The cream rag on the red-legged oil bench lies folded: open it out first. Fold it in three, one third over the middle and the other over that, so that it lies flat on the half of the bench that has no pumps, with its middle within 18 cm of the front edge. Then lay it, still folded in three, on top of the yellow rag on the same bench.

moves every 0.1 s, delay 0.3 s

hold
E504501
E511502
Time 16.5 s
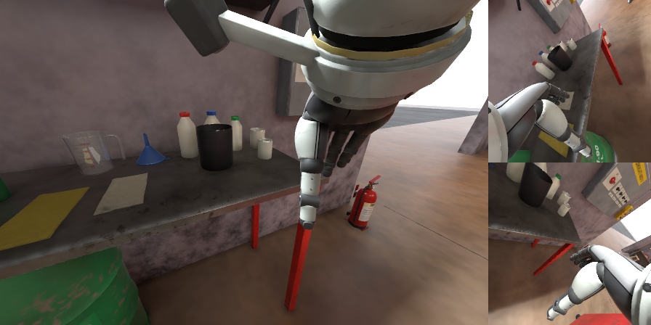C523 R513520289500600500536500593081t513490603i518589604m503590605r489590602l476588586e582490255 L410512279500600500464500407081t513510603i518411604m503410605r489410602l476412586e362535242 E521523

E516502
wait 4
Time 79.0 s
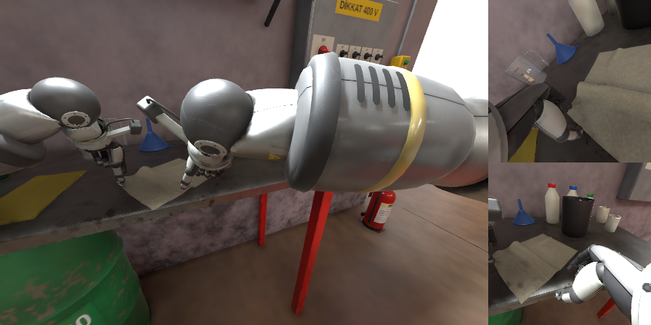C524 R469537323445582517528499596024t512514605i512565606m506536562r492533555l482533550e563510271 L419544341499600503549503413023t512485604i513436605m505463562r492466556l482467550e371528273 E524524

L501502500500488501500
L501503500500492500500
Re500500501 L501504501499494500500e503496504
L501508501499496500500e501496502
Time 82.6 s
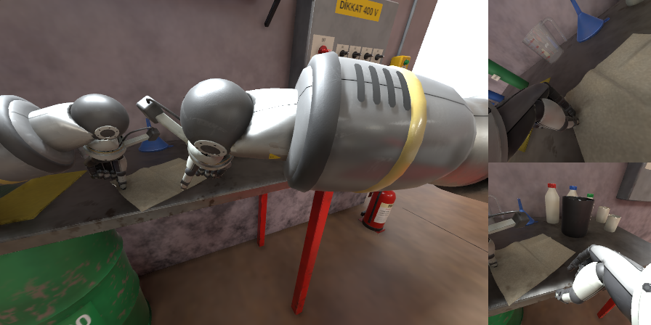C524 R469537323445582517528499596024t512514605i512565606m506536562r492533555l482533550e563510271 L419550339498600502578502438000t513468605i514454606m505463562r492466556l482467550e374527279 E524524

Lt501489496i501510496m500500499r500500499l500500499
Lt502484494i503515494m500500497r500500497l500500498
Lt502481493i503517493
Lt502480493i503517493m500500497l500500498
Lm500500497r500500498l501500498
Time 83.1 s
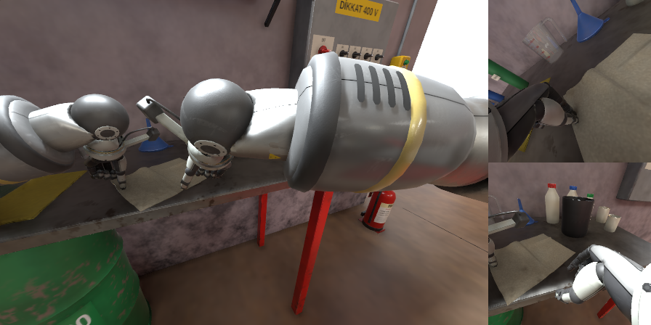C524 R469537323445582517528499596024t512514605i512565606m506536562r492533555l482533550e563510271 L419550339498600502578502438000t512465606i514458605m505463562r492466555l482467550e374527279 E524524

Lt504479493r500500498
Lm500500497r500500498l500500498
Lt505479492i503516492r500500498l500500498
Lm500500498r500500498
Lm500500498r500500498l500499498
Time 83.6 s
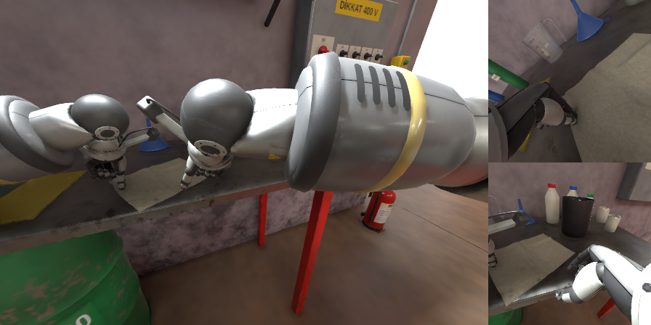C524 R469537323445582517528499596024t512514605i512565606m506536562r492533555l482533550e563510271 L419550339498600502578502438000t509465605i515460605m505463557r492466551l483467546e374527279 E524524

Lm500500498r500499498
Lm500500498
Lt506481493m500500498l500499499
Lr500499499
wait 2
Lr499499499
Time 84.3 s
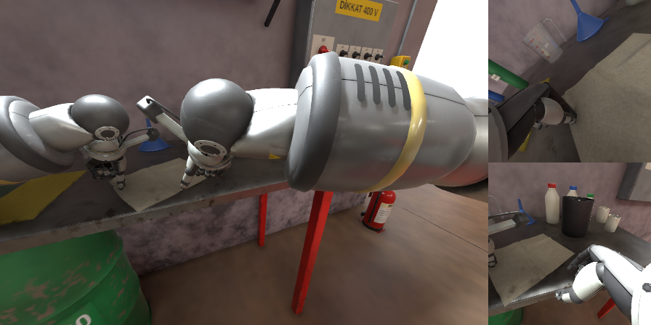C524 R469537323445582517528499596024t512514605i512565606m506536562r492533555l482533550e563510271 L419550339498600502578502438000t508463605i514459605m505462554r492465548l482465543e374527279 E524524

hold
hold
Lr500499500
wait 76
L501499500i503516492
L501498500t505489496i502508496m500500502r500500501l500500501e500497500
Re500498500 L500497500t504504499i499495500m500503504r500502505l500501503e499494498
L499496500t504512500i498485501m500502506r500503506l501502506e500496499
L499496501t502506500i498494501m500501506r500502506l500501504e500499500
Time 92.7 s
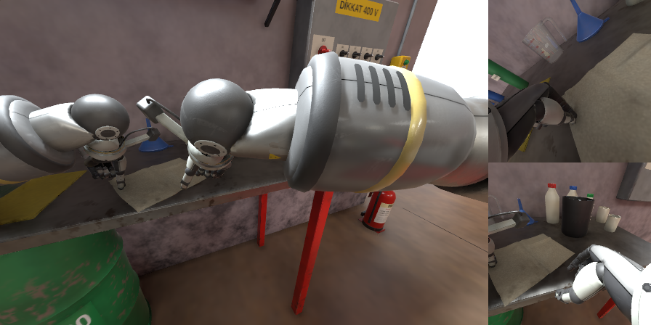C524 R469537323445582517528499596024t512514605i512565606m506536562r492533555l482533550e563510271 L419550339498600502578502438000t509463605i515459605m505462553r491464547l482465543e374527280 E524524

L498499502500502500500t501502500i499499500m500499504e499502499
L497498502500503500500t500501500i499500500m500499503l500500501e498502497
L496499502500504500500t500505500i499496500r500500502l500500501e497502496
L496500503500504500500t500509500i499491500r500500501
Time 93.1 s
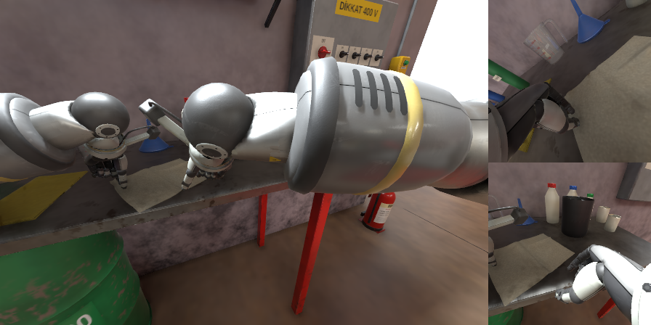C524 R469538324445582517528499596024t512514605i512565606m506536562r492533555l482533550e563511271 L419549339498600502578502438002t512471605i513449606m505464560r492466554l482467548e374527280 E524524

L495501503499504499500t500511500i500489500l500500501
L495501504499504499500t500510500i500491500
L496501504500504500500t500506500l501500501
L497501503500504500500
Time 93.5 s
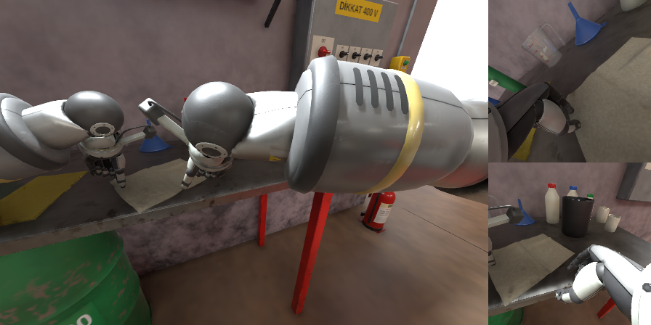C524 R469537324445582517528499596024t512514605i512565606m506536562r492533555l482533550e563511271 L417549340499600502575502433010t512476605i513445606m505463562r492466555l481467549e373527278 E524524

L497502502500503500500
L498504501l500501500
L500504500
hold
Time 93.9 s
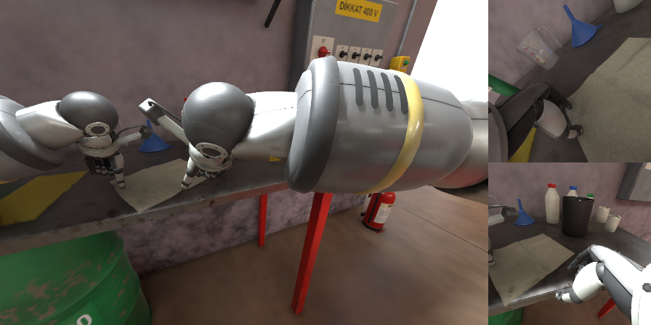C524 R469537324445582517528499596024t512514605i512565606m506536562r492533555l482533550e563511271 L415549342500600501570501429021t512483605i513438606m505463562r492466555l482467550e372528277 E524524

L500500500
hold
hold
L500501500
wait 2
L500501500
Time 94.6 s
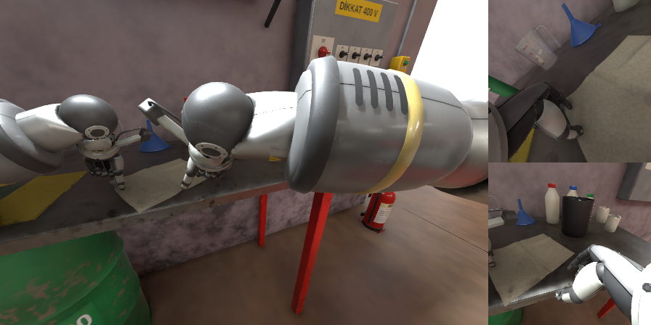C524 R469537324445582517528499596024t512514605i512565606m506536562r492533555l482533550e563511271 L415550342499600501570501429021t512484605i513438606m505463562r492466555l482468550e372529276 E524524

hold
hold
hold
L500502500
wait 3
Lt501501499
hold
L500501500
Li500500499
hold
Lt500500501
hold
Lt500497500i500503500
Lt500492499i501508499m500500498r500500498l500499499
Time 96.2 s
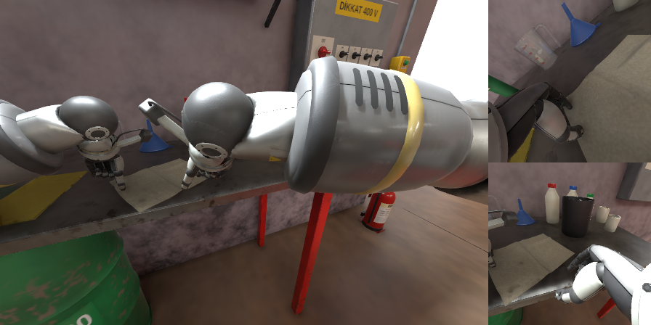C524 R469537324445582517528499596024t512514605i512565606m506536562r492533555l482533550e563511271 L415551342499600501570501429021t513484604i513438605m505463562r492466555l482468550e372529276 E524524

L500502501t500489498i501511498m500500497l501500498
Lt500493499i500507499r500500497l501500498
Li500502500m500500497l501500498
Lt500501501r500500498l500500498
Lt500502501i500498501m500500498r500499498
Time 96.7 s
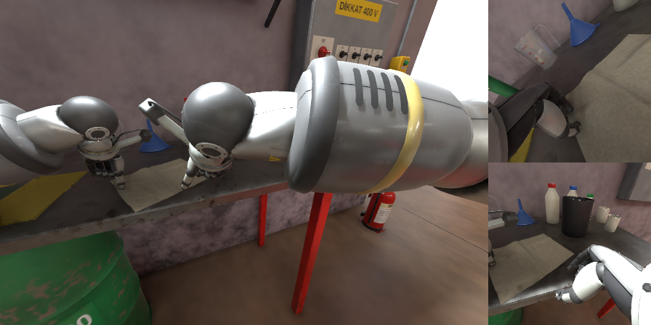C524 R469537324445582517528499596024t512514605i512565606m506536562r492533555l482533550e563511271 L415551342499600501570501429007t513475603i514447604m505463560r492467553l482467548e372529276 E524524

Lr500499499l500499499
Li499499501m500500501r500499500l500499500
Lr500500501l500500501
Lm500500502r500500502l500500502
Lm500500502
Lm500500502r500500502
L500502500l500500501
Lm500500501
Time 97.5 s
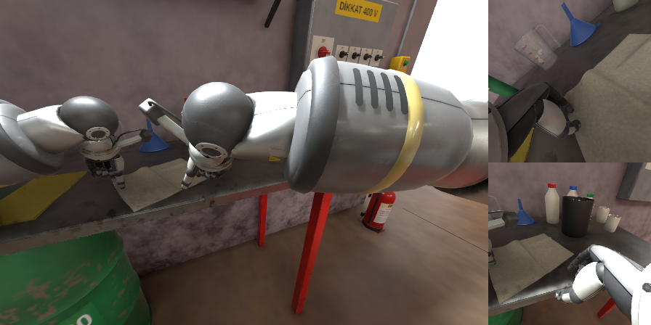C524 R469537324445582517528499596024t512514605i512565606m506536562r492533555l482533550e563511271 L415551342499600501570501429008t513475603i513446605m505464559r492466553l482467548e372529276 E524524

hold
Lm500500501
Lt500502501
hold
Ll501501501
Lr500500501
hold
Li500499500
Lt500505501i500496501m500500501
Lt500509501i500492501
Lt500510501i500491500r500500501
Lt499511501i499490500
Lt499510501i499491500
Lt499509500
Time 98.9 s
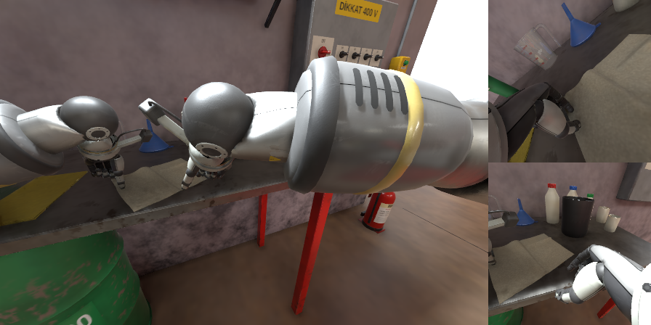C524 R469537324445582517528499596024t512514605i512565606m506536562r492533555l482533550e563511271 L415551342499600501570501429009t513476604i513445605m505464562r492466555l482467550e372529276 E524524

Lt500508500i500499500
Lt500508500
Lt501508500i500499500
Lt501507500
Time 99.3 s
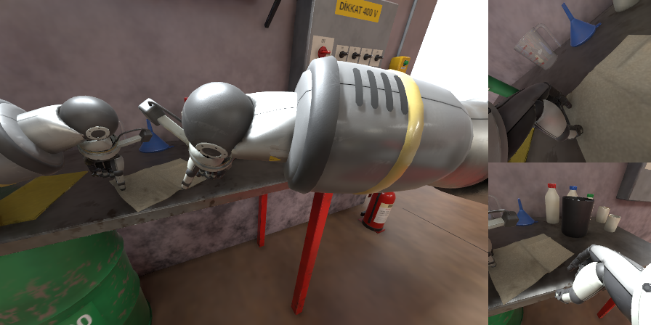C524 R469537324445582517528499596024t512514605i512565606m506536562r492533555l482533550e563511271 L415551342500600501570501429023t512484604i512434605m505464562r492466556l482467550e372529276 E524524

L500501500i500499500
hold
Lt500501500i500501500
Lt501492500i501507499r500500499
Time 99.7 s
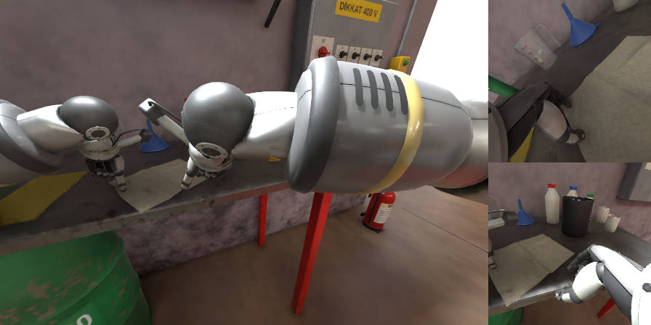C524 R469537324445582517528499596024t512514605i512565606m506536562r492533555l482533550e563511271 L415551342500600501570501429030t512491604i512434605m505464562r492466556l482467550e372529276 E524524

L500502500t501484499i501513498m500500498r500500497l500500498
Lt501480498i502516497m500500497
Lt501487499i501509499l501500498
Lt500505501i499491502m500500502r500500502l500500501
Lt499515502i498485503m500500502r500500502
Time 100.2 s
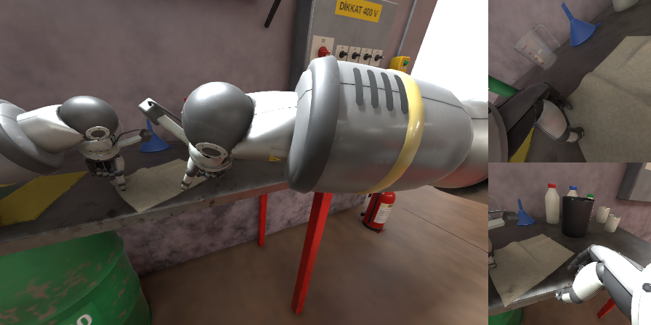C524 R469537324445582517528499596024t512514605i512565606m506536562r492533555l482533550e563511271 L415551342500600501570501429018t513484604i513443604m505464561r492466554l482467549e372529276 E524524

Lt499517501i499487501
Lt499516501i499490500m500499501r500500501l500500501
L500502500t500512500i500493500l500500501
Lt500508500i500498500
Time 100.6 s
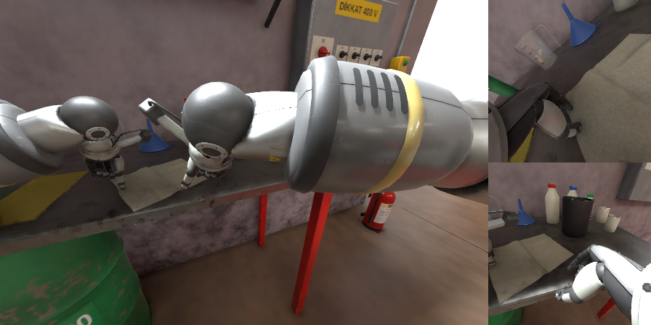C524 R469537324445582517528499596024t512514605i512565606m506536562r492533555l482533550e563511271 L415551342499600502570501429017t513481604i513439605m505464561r492466555l482467549e372529276 E524524

Li500501500
Lt501502500
L500500500t501499500
L500497500t501498500i500501500
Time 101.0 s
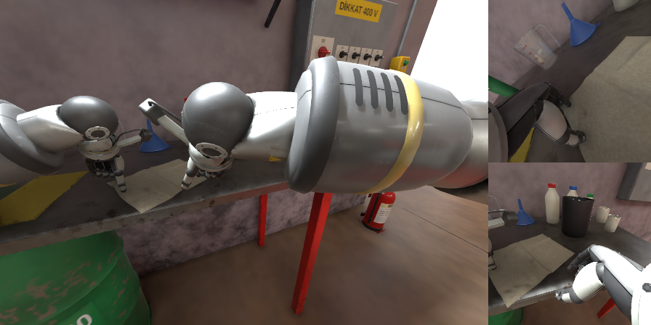C524 R469537324445582517528499596024t512514605i512565606m506536562r492533555l482533550e563511271 L415551342500600501570501429035t512495604i513433605m505463562r492466555l482467550e372529276 E524524

L500495500t500497500
L500494500500500500500t500495500
L500495500t500495500
L500497500499500499500
L500498500498500499500
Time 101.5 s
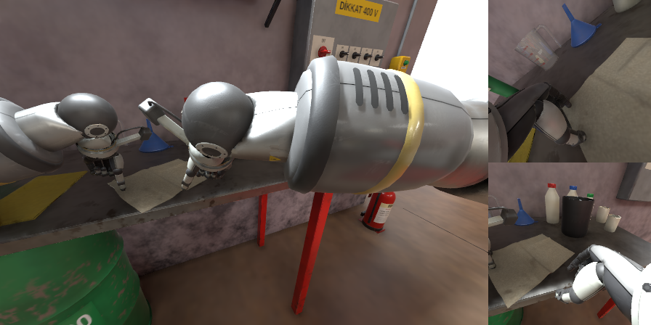C524 R469537323445582517528499596024t512514605i512565606m506536562r492533555l482533550e563511271 L415550342499600501570501429032t513493604i513433605m505463562r492466555l482467550e372529276 E524524

hold
hold
L499501500
L498504498500498500500
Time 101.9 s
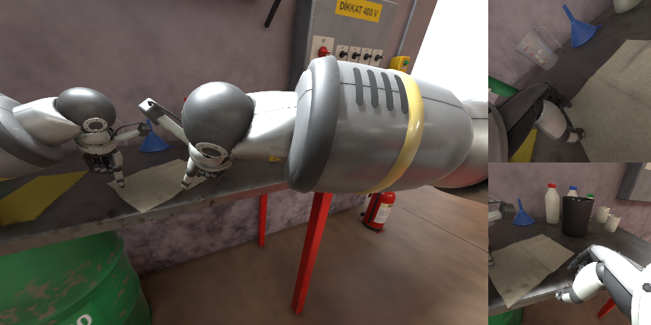C524 R469537324445582517528499596024t512514605i512565606m506536562r492533555l482533550e563511271 L415548342500600499570499429028t513489604i513433605m505463562r492466555l482467550e372528277 E524524

L496507497500496500500
L497508498
L499507499
hold
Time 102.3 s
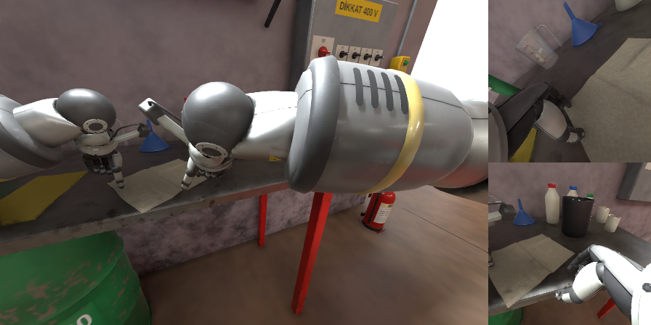C524 R469537324445582517528499596024t512514605i512565606m506536562r492533555l482533550e563511271 L415549341500600499571499430028t513488604i513433605m505463562r492466555l482467550e372528276 E524524

hold
Lt500499500i500502500
Lt500496500i500505500
hold
Lt500496500i500505500
Lt500496500i500505500
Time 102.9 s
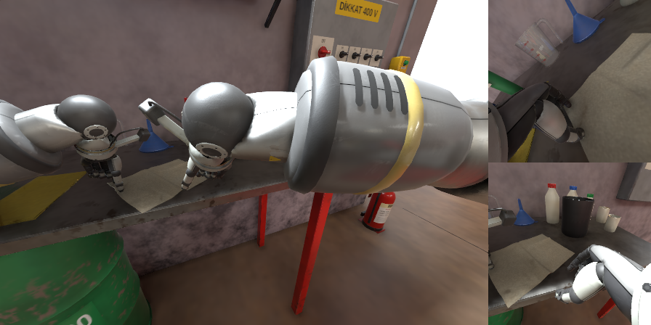C524 R469537324445582517528499596024t512514605i512565606m506536562r492533555l482533550e563511271 L414551341500600500573500431028t513488604i513433605m505463562r492466555l482467550e372529276 E524524

Lt500496500i500505500
Lt500496500i500505500
Lt500496500i500505500
Lt500496500i501505500
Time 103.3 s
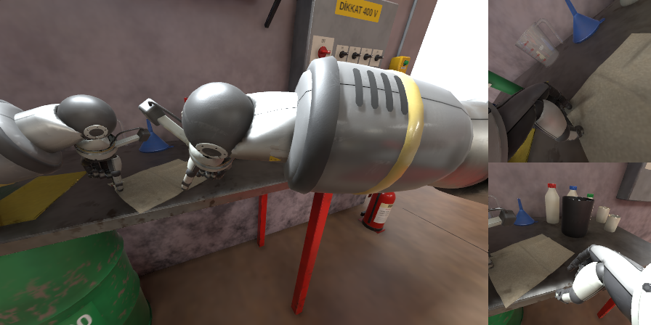C524 R469537324445582517528499596024t512514605i512565606m506536562r492533555l482533550e563511271 L414551341500600500573500431022t513484604i512438605m505463562r492466555l482467550e372529276 E524524

Lt500496500i501505500
Lt500496500i501505500
Lt500496500i500504500
Lt500496500i500504500
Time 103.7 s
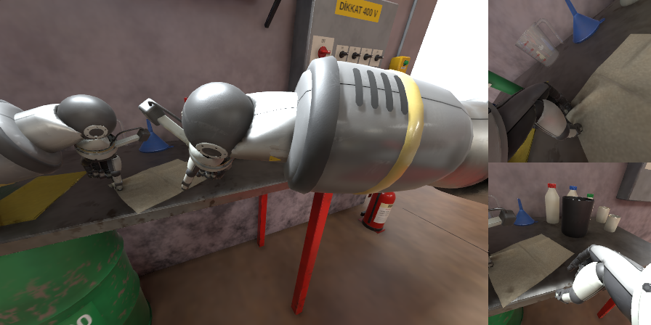C524 R469537324445582517528499596024t512514605i512565606m506536562r492533555l482533550e563511271 L414551341500600500573500431015t513480604i513443605m505463562r492466555l482467550e372529276 E524524

Lt500496500i500504500
Lt500496500i500504500
Lt500496500i501504500
Lt500496500i501504500
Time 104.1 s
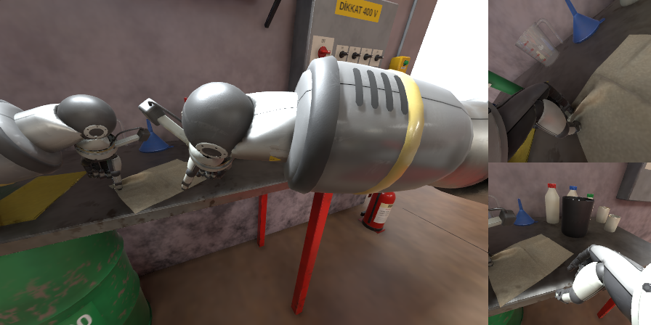C524 R469537324445582517528499596024t512514605i512565606m506536562r492533555l482533550e563511271 L414551341500600500573500431008t513476604i513449605m505463562r492466555l482467550e372529276 E524524

Lt500496500i501504500
Lt500496500i500504500
Lt500495500i500504499
Lt500495500i500505499
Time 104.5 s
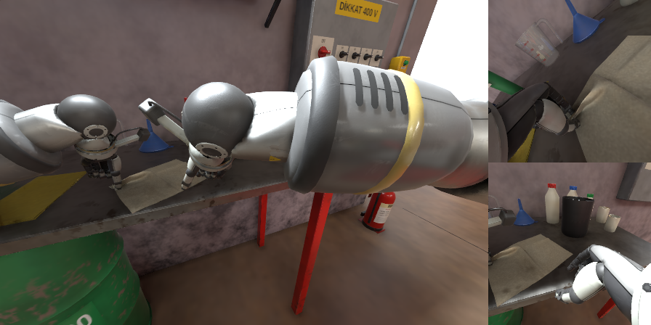C524 R469537324445582517528499596024t512514605i512565606m506536562r492533555l482533550e563511271 L414551341500600500573499431000t513471604i514454605m505463562r492466555l482467550e372529276 E524524

Lt500494500i501505499
Lt500499499
Lt500493498i501506498
Lt501483494i502515494m500500498r500500498l500499499
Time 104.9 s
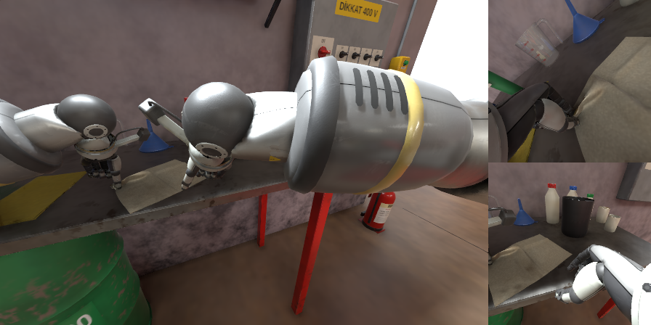C524 R469537324445582517528499596024t512514605i512565606m506536562r492533555l482533550e563511271 L414551341501600500573499431000t513469605i514456606m505463562r492466555l482467550e372529276 E524524

L500503500500500500500t502474490i504522489m500500497l501500498
Lt503471487i504525486r500500497
Lm500500497l501500498
Li504525486r500500498l501500498
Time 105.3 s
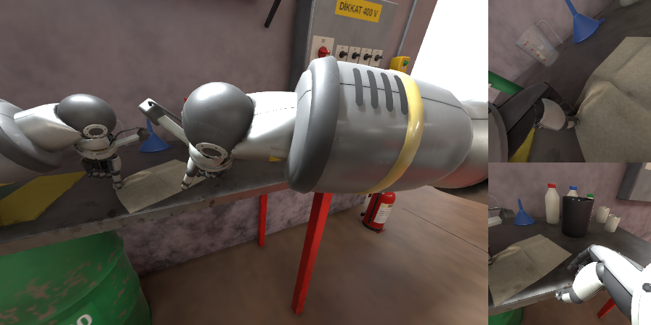C524 R469537324445582517528499596024t512514605i512565606m506536562r492533555l482533550e563511271 L414551341501600500573499431000t513469605i517458605m505463561r492466554l482467549e372529276 E524524

Lm500500497r500500498l500500498
Lr500500498l500500498
Lm500500497r500500498l500500498
hold
L500502500t506477490i504521489m500500499
L500501500t504491496i501507496m500500503r500500502l500500501
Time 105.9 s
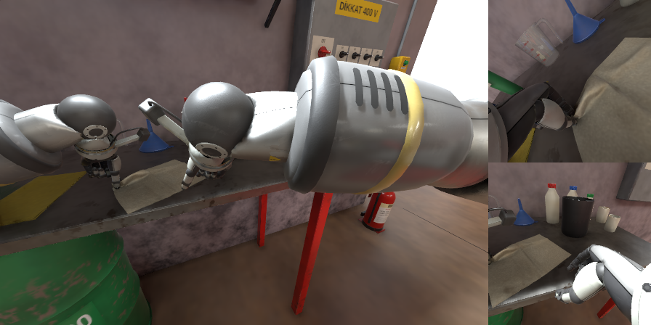C524 R469537324445582517528499596024t512514605i512565606m506536562r492533555l482533550e563511271 L414551341501600500573499431000t509467605i514458605m505463556r492466551l483467546e372529276 E524524

L500500500t504506500i499491500m500501506r500500503l500499504
L500499500t503510500i498488500m500501507r500501503l500500504
L500498500t503511500i498486500m500500505r500500502
L500497500t501507500i499492500m500500502r500500502
L500493500i500497500l500500502
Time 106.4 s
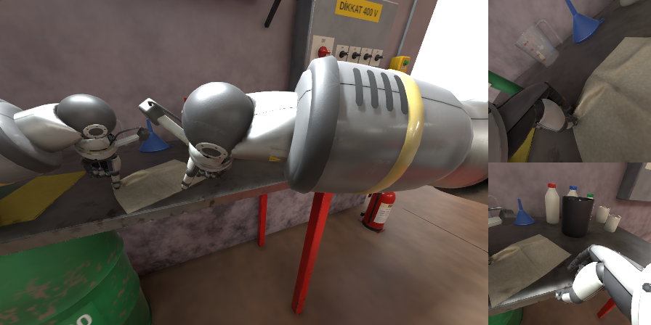C524 R469537323445582517528499596024t512514605i512565606m506536562r492533555l482533550e563511271 L414551341501600500573499431000t511469604i514454605m506464559r492467552l482467547e372529276 E524524

L500486501
L500483501500502500500t500504500i500497500r499500501l500500501
L501485500500505500500t500507500i500493500
L500491499500510500500i500494500
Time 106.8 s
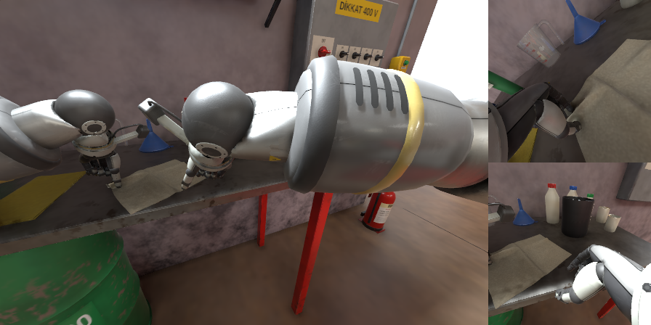C524 R469537323445582517528499596024t512514605i512565606m506536562r492533555l482533550e563511271 L414548341501600500573499431012t513477604i513444605m506464562r492467554l482467550e372529276 E524524

L500496500500515500500r500499501
L500499500499517500500
L501500500499518500500
L501500500500518500500
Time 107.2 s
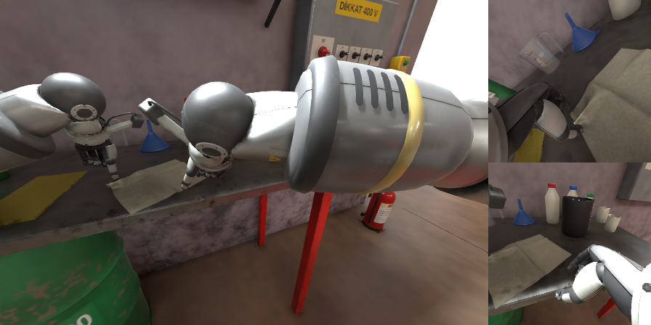C524 R469537324445582517528499596024t512514605i512565606m506536562r492533555l482533550e563511271 L414543341501600500565499424021t513484604i513438605m506464562r491467555l482467550e372528276 E524524

L500500500500518500500
L500500500500518500500
L500500500499518500500
L501500500499517500500
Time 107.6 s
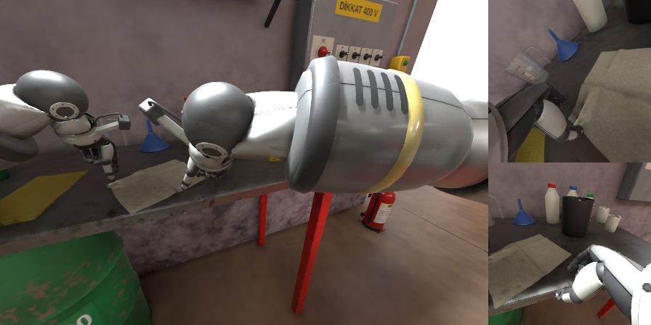C524 R469537324445582517528499596024t512514605i512565606m506536562r492533555l482533550e563511271 L414543341500600499543499410022t513484604i513437605m506464562r492466556l482467550e370531272 E524524

L501500501500517500500
L500500500500518499500
L500501500499518499500
L500500500499518500500
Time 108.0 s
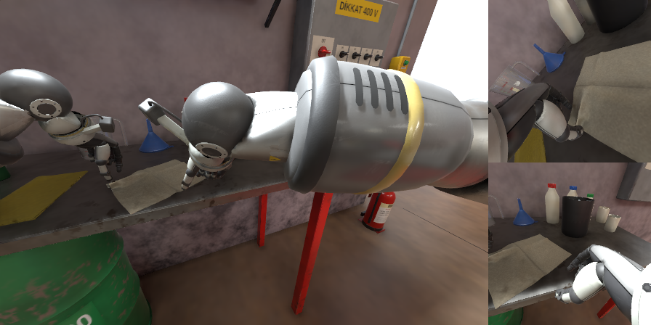C524 R469537324445582517528499596024t512514605i512565606m506536562r492533555l482533550e563511271 L415543341499600498514498401022t513484604i513437605m506464562r492466556l482467550e368534268 E524524

L501500500500517500500
L501500500500517500500
L501500500500518500500e497498496
L500500500499518500500
